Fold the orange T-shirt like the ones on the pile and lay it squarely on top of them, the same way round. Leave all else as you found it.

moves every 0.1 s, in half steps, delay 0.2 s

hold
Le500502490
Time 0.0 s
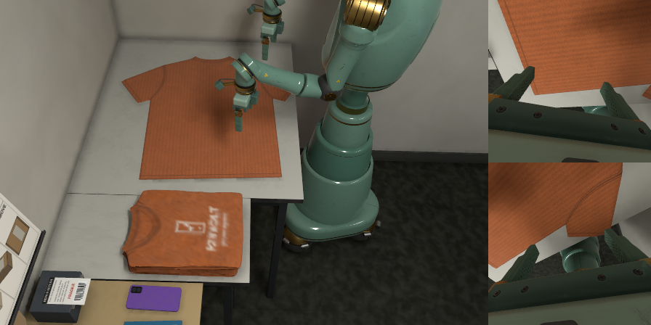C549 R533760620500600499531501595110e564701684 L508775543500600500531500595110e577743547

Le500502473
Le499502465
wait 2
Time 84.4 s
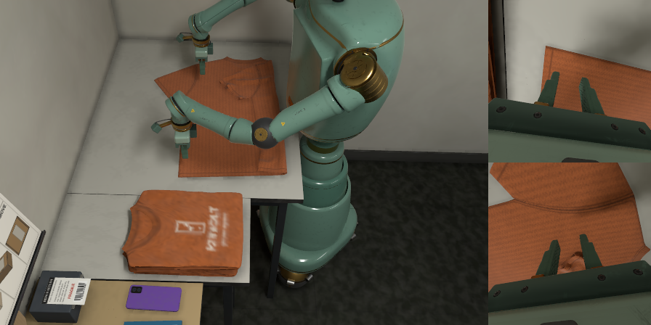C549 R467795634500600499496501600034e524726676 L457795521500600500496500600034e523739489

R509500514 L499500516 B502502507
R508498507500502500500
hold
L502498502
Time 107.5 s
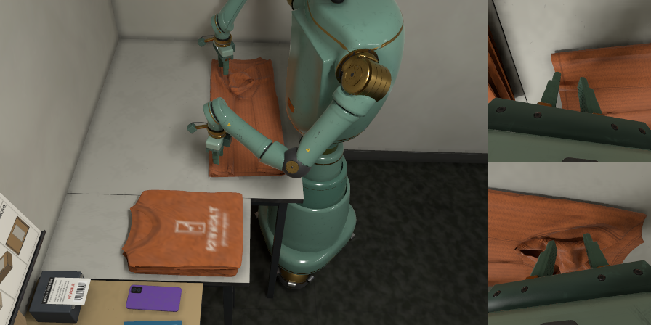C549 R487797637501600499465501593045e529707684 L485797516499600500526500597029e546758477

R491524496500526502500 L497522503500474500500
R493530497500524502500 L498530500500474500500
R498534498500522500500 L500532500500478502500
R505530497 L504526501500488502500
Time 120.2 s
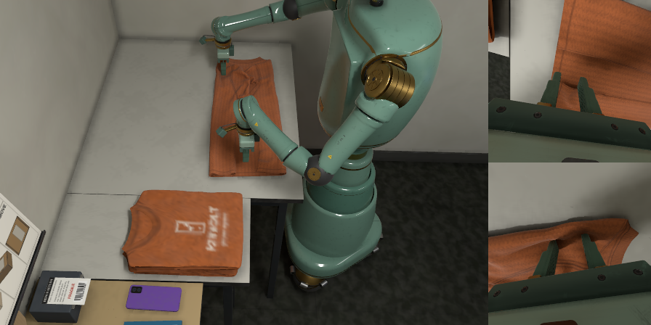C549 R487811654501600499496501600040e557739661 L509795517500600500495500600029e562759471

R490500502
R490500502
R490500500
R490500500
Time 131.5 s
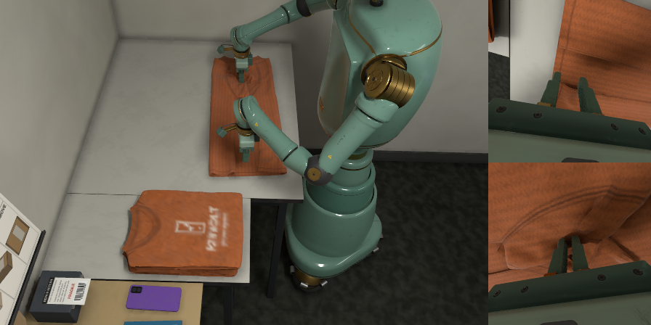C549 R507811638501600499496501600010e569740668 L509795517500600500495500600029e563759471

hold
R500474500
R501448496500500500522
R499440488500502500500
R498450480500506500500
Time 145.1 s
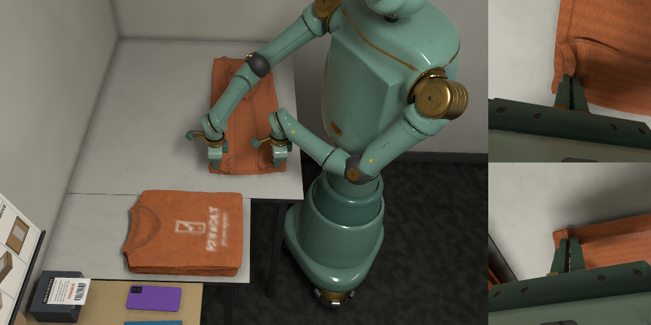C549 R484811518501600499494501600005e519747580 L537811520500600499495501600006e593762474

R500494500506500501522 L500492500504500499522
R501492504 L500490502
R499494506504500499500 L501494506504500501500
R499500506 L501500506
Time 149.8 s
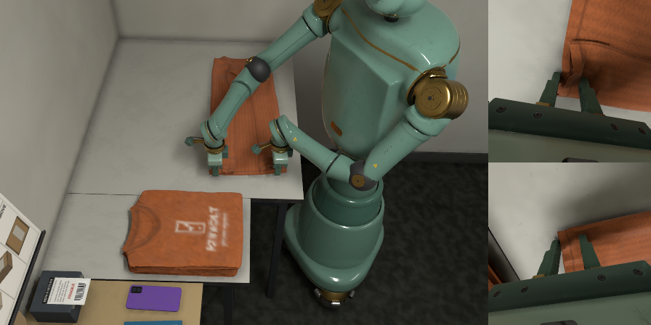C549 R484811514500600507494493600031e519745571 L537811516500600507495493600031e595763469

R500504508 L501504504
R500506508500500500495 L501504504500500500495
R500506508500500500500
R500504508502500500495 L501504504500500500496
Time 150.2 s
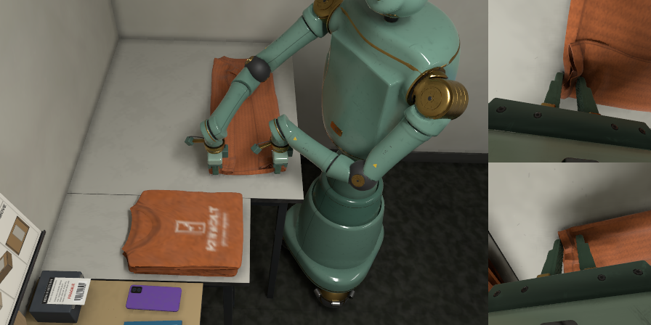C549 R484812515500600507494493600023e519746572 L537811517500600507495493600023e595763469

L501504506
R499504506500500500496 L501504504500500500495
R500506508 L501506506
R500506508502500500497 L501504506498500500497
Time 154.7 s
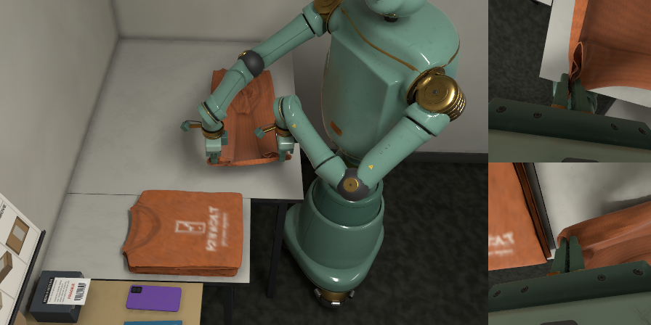C549 R484782500501600500494500600003e513735565 L538781502499600499494500600007e582746447

R502464442 L504468442
R502464442498500500500 L504468442
R503464444 L505466446
R502464453 L506464452e512474461
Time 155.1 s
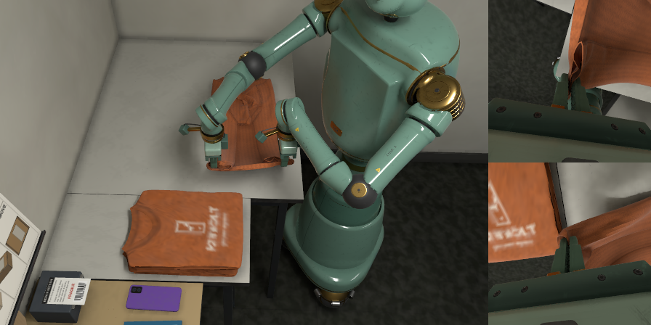C549 R485773487501600500494500600003e513728553 L538773489499600500494500600007e583739436

R501464465 L504464462
R501464475 L502466473
R501462487 L499462486
R502462498 L500460498
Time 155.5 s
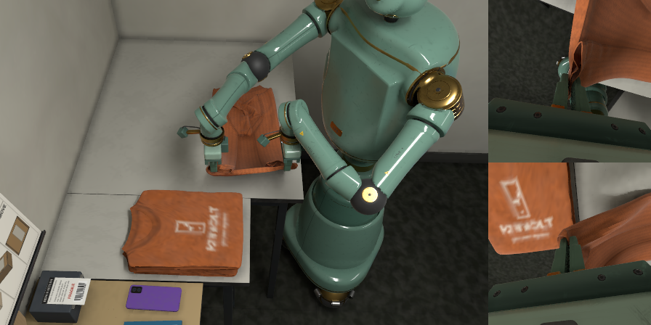C549 R485766478501600499494501600003e515720543 L539765480499600500494500600007e585733427

R500460508 L500462508
R499462515 L501466514
R501476512 L501478512
hold
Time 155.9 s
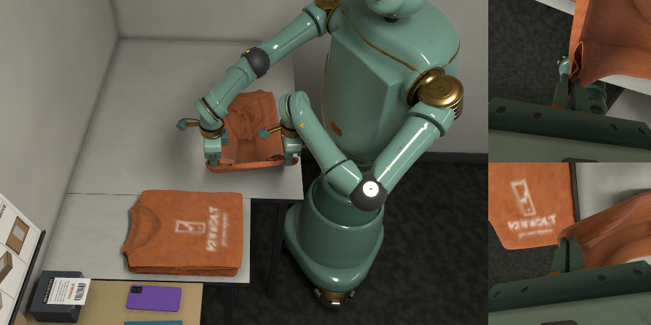C549 R485758477501600499494501600003e514717542 L539757480500600500494500600007e583725424

hold
hold
R500498500
hold
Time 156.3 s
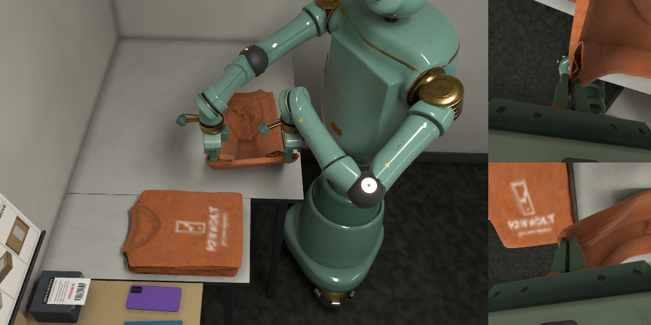C549 R485756478501600499494501600003e513716543 L539756481500600500494500600007e581722424

L500498502
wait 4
B499498500
B497494500
B494487500
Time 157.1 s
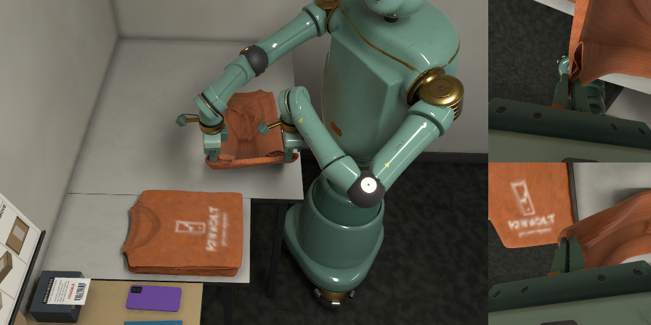C549 R485756479501600499494501600003e513716543 L539755481500600500494500600007e581722425

B491480500
L501498506 B488473500
B485467500
B483462500
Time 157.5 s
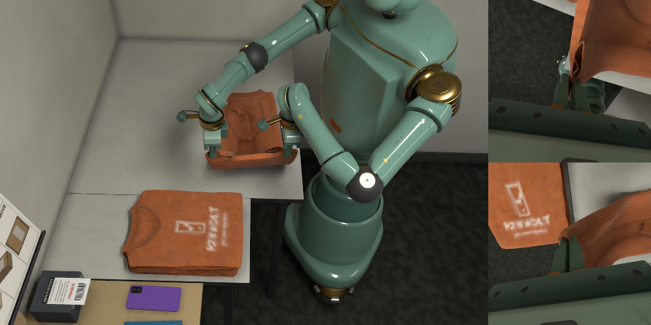C549 R485756482501600499494501600003e513716549 L539756485500600500494500600007e580722430

B482458499
B480455499
B479453500
B479453500
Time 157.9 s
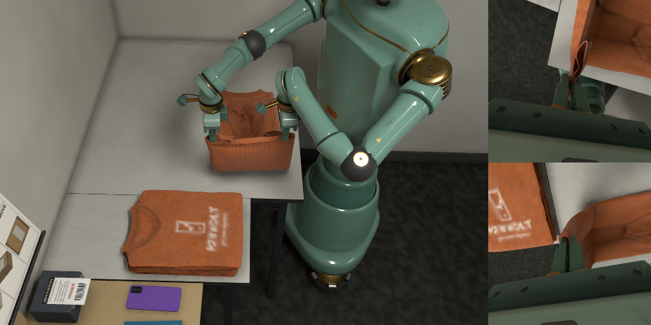C549 R484756502501600499494501600003e512716566 L538755504500600500494500600007e579722448

B478453499
B479454499
B481456500
B482460500
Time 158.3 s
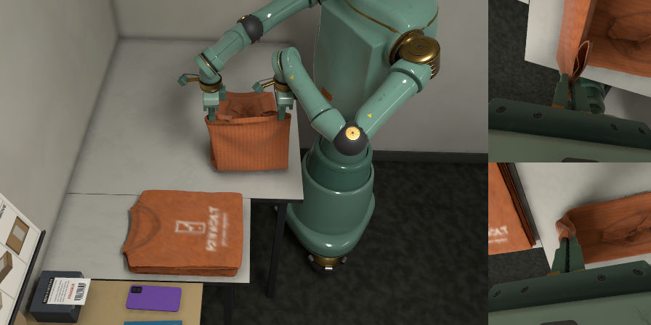C549 R482756524501600499494501600003e511716589 L536755527500600500494500600007e578722470

B484466500
B487471500
B490477499
B493484499
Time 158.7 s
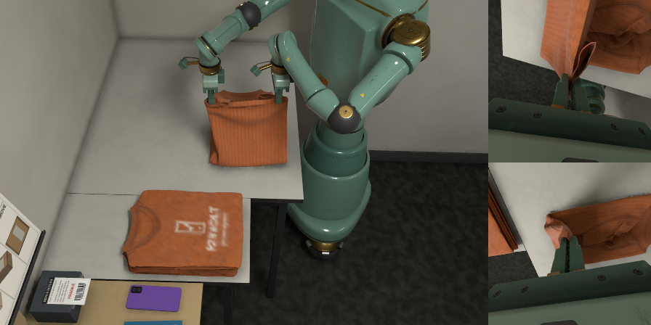C549 R481756544501600499494501600003e510716608 L535755546500600499495501600007e577722489

B496491500
hold
hold
hold
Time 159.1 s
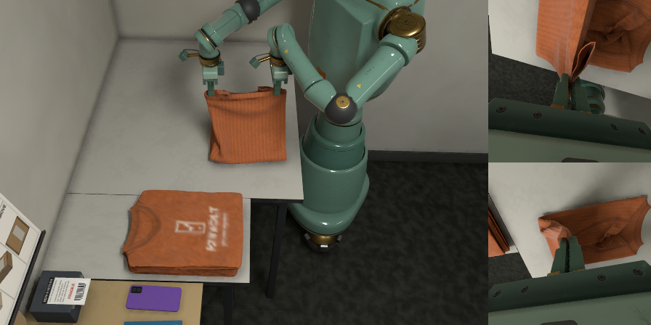C549 R480756552501600499495501600003e509716616 L534755554500600499495501600007e576722497

hold
hold
hold
hold
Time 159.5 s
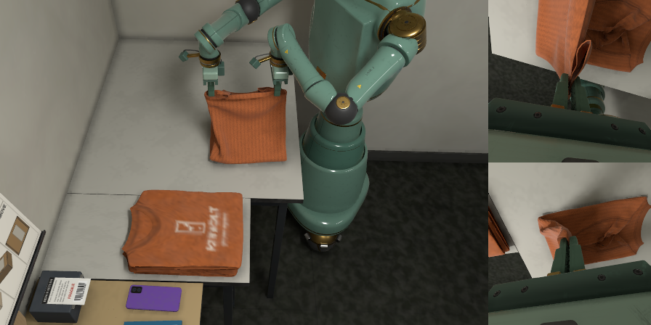C549 R481756552501600499494501600003e509716616 L535755554500600500495500600007e576722497

hold
hold
hold
hold
hold
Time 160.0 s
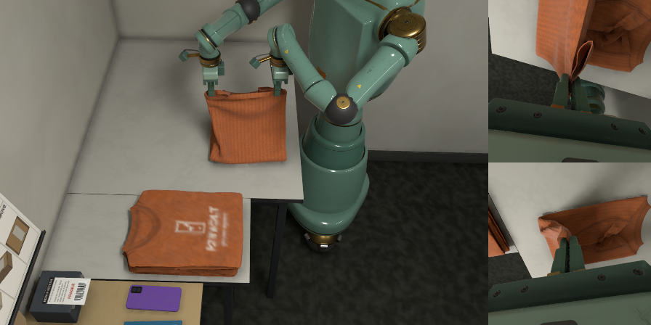C549 R481756552501600499494501600003e509716616 L535755554500600500495500600007e576722497

R502504518 L500504518
R502510536498500500500 L499510535498500500500
R500514549496500499500 L497514546
R500516549 L498514547498500500500
R500518549498500498500 L502518549498500500500e477514538
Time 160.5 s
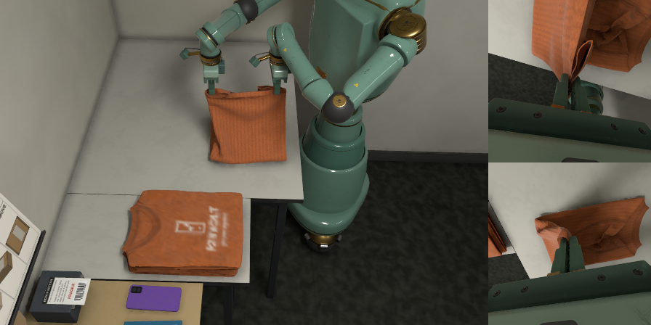C549 R481757556500600498494502600003e508718620 L534757558500600499495501600007e574722500

R500520549496500499500 L502520549498500500500e480518541
R499524551496500499500 L501522551498500500500e480518543
R497526554496500499500 L501524553496500501500e481516545
R499530553496500499500 L501528551
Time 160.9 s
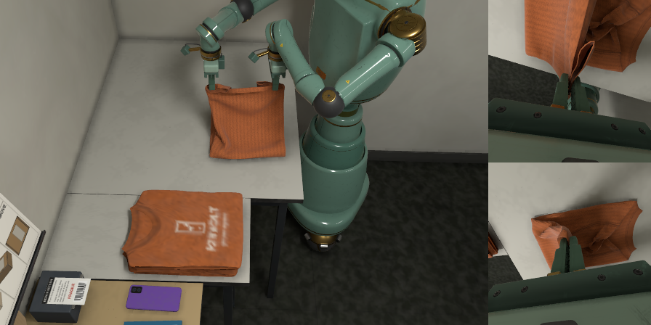C549 R480761565501600495494505600003e505725633 L534761567500600497494503600007e569725507

R499532551494500499500 L500530549498500500500
R500536547494500499500 L502534549498500500500
R499538545494500499500 L502538549496500501500
R499542545494500499500 L502540547e500532549
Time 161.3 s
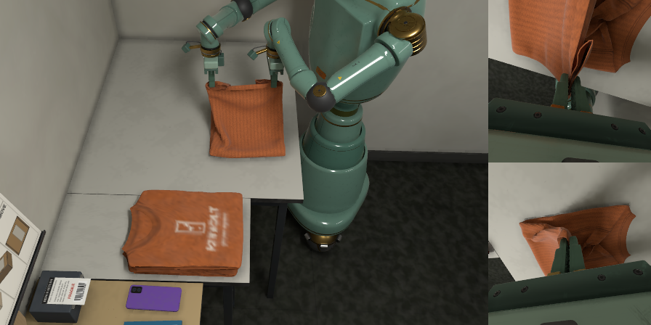C549 R480768578501600491494509599003e505732646 L534768580500600495494505600007e565728517

R499544545494500499500 L499542543496502501500e504536550
R499546543494500499500 L499546541e506536550
R499546541492500502500 L500548539498500500500e510534547
R498546537492500502500 L500548537496500501500e514534546
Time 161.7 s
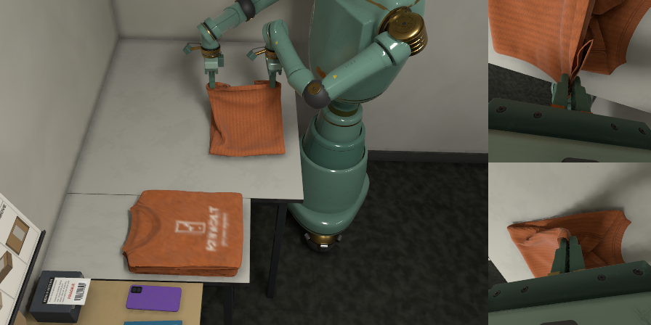C549 R479778588502599486494514599003e509739657 L533777590500600492495508600007e565735528

R499546535492500500500 L499548535496500501500
R501546533494500499500e529528531 L500546531496500501500
R500544531494502499500 L502544528
R500544527494500499500 L501542526498500500500
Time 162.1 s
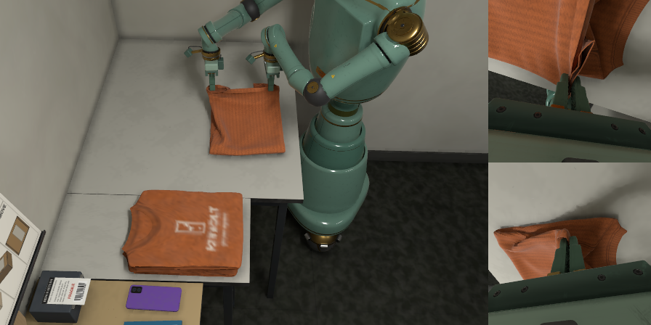C549 R479787595502598481494519598003e514745666 L533787597501599489495511599007e567742538

R499542525492500502500 L501540526498500500500
R501540522492500502500 L501540522498500500500
R502534518494500501500 L502536518498500500500
R500520510 L500522510
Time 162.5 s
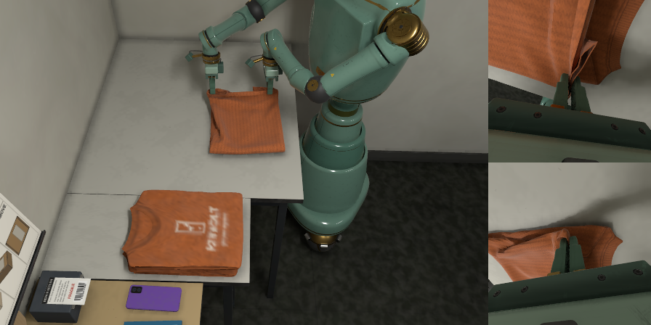C549 R478798602502597476495524597003e519749671 L533797603501599487495513599007e569746546

hold
hold
hold
hold
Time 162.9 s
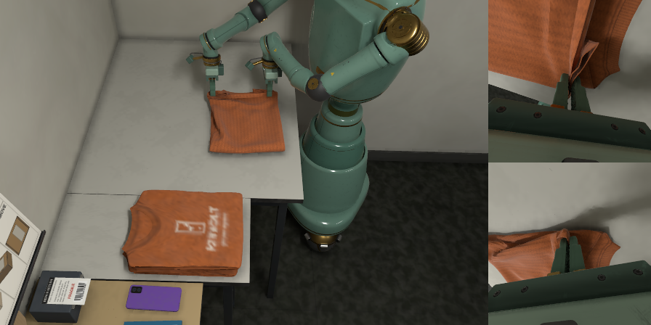C549 R478802603502596474495526596003e522751674 L533801605501599486495514599007e570747550

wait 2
Le489486494
Le477474488
R501500504 L500500502
R500502510498500498500 L500500508500500500500e491490504
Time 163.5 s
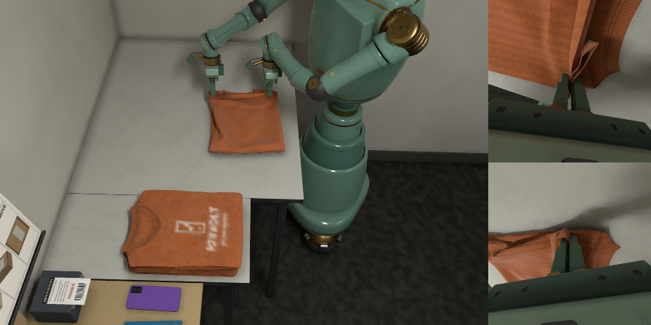C549 R478802603502597474495526596003e522751674 L533801605501599486495514599007e569746550

R499502516 L499502513e496492511
R500504518 L499504515
R497506517 L499504515
R497508517 L499506513500500502500
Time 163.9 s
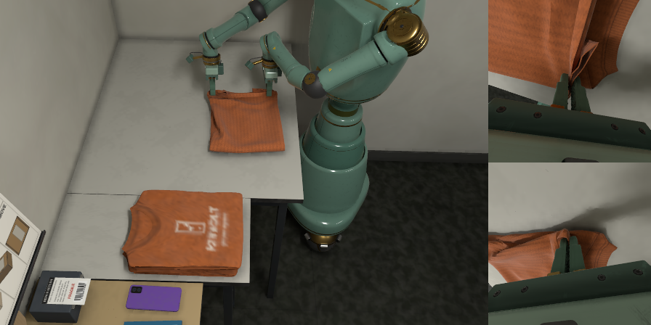C549 R478802605503596473495527596003e522751675 L532802606501599486495514599007e567743550

R497510515 L498508511
R499512513 L498512509
R500512510 L499514506
R500514508 L499514504
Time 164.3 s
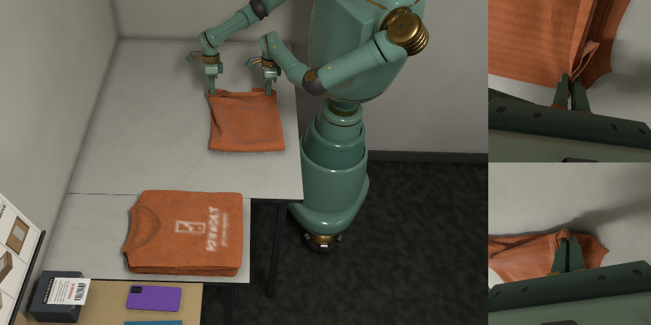C549 R478804609503596473495527596003e523751678 L532803609500599486495514599007e567743553

R499512504 L501510504
R500506502
hold
hold
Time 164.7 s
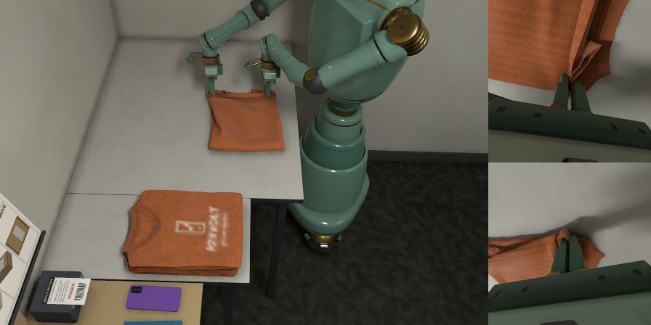C549 R477807611503596473495527596003e524751678 L532806610500599486495514599007e568744555

hold
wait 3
R504500499 L504500501500500498500
R506498501502500502515 L509502502500500498509e494494499
R507498505504500501511 L509502506
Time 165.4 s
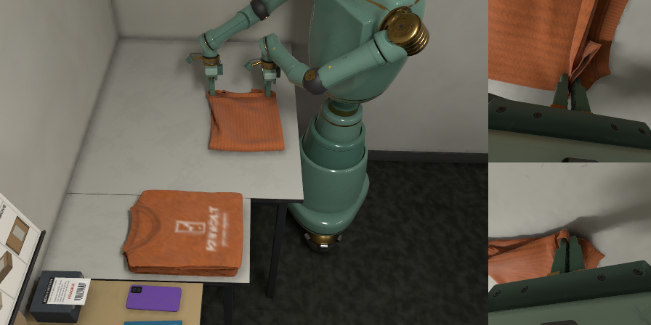C549 R477807611503596473495527596003e524751678 L532806610500599486495514599007e568744555

R508498510504500499522 L506500511504500499515
R507498515506500499500 L503498516506502501500
R502498518508500500514 L502498518508500500500e496494499
R498496519511500502500 L501500522512500499500
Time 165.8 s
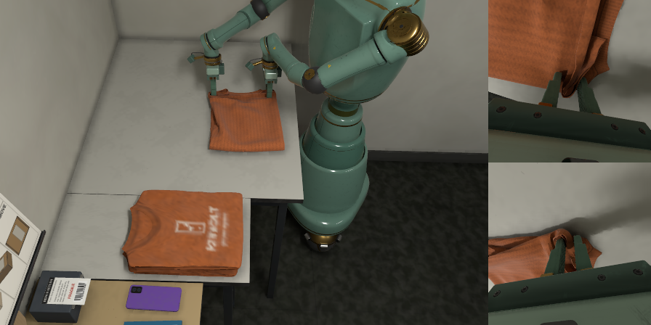C549 R479807612502597475495525597016e525751679 L533806612501599487495513599027e567743555

R498496521513500501500 L499500523515500501500
R499498523515500501500 L499498525515500501500
R501496522515500501500 L500496527515500501505
R500490518512500499500 L501492522513500501500
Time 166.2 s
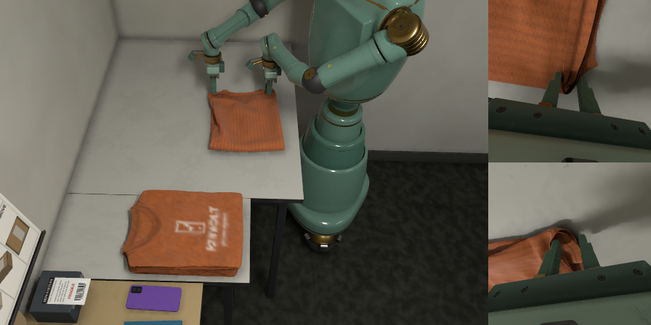C549 R479807617502599484495516599030e524750681 L533806617500600496495504600027e567743555

R499480515510500500500 L501482516510500500497
R499462506508500500500 L501462506
R502450498 L501450496
R501464496502500500500 L501464494
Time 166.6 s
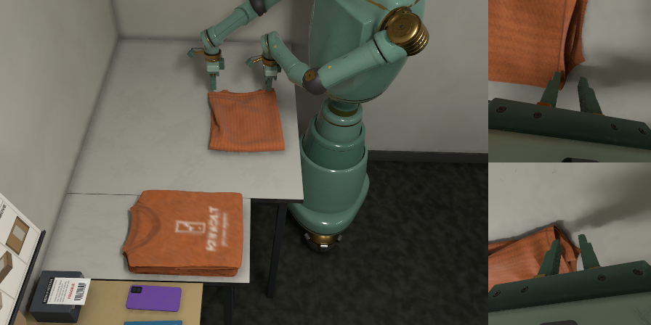C549 R478804620501600492494508600030e522748681 L533804621500600504495496600030e568744554

hold
hold
hold
B500500501
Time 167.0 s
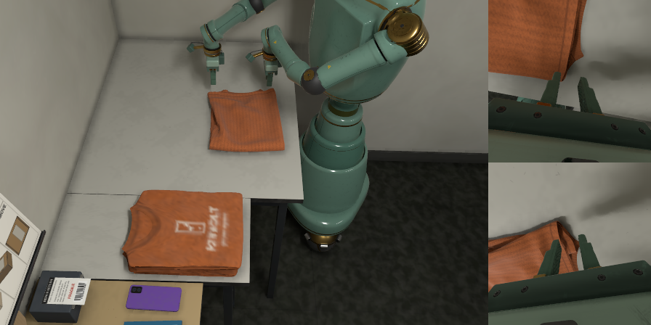C549 R478797620501600494495506600030e519745681 L533797620500600505495495600030e566741552

B503503510
B507508527
B511514544
R501498494 B513518556
R501498496 B514520561
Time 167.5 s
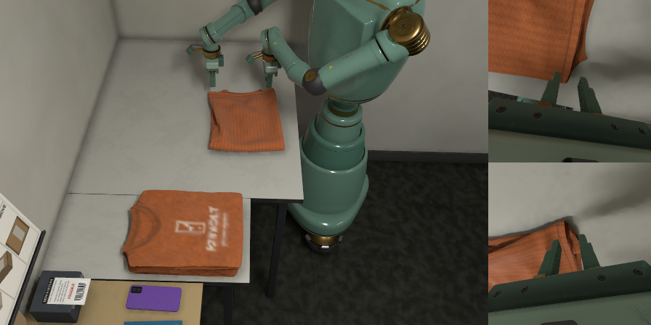C549 R478798614501600494491506599030e516745676 L532797616500600504492496600030e567741549

B514519559
B513516551
B510512537
B505506519
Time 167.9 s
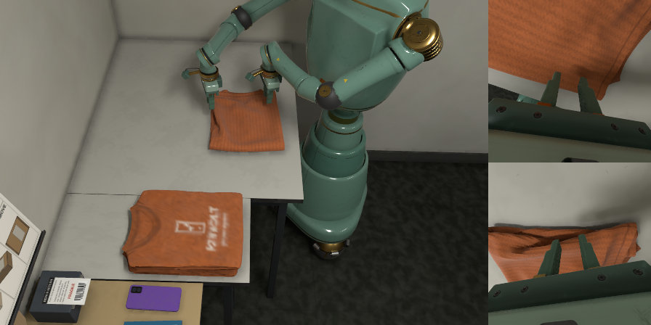C549 R477797580502600494474506596030e505745649 L531797591499600505475495597030e577741532

hold
hold
hold
hold
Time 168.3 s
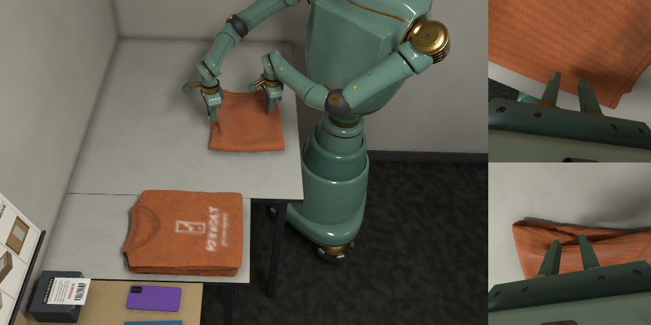C549 R479797566503600495467506594030e501745637 L531797582499600505468495595030e582741526

hold
hold
R501496494500482502505 L503496493500502500505
R503494485502466502503 L505494483500504500504
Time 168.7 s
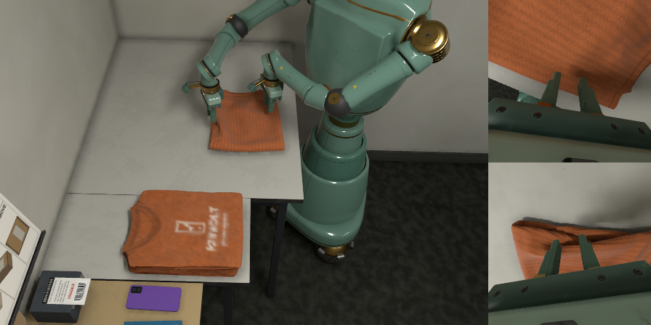C549 R479798566503600495467506594030e501745637 L531798582499600505468495595030e582741526

R504494481502456502500 L505494474502504500500
R504494479503452503500 L505496474502506500500
R504496481503450503500 L507496474502506500500
R502494481502450502504 L507494474502504500503
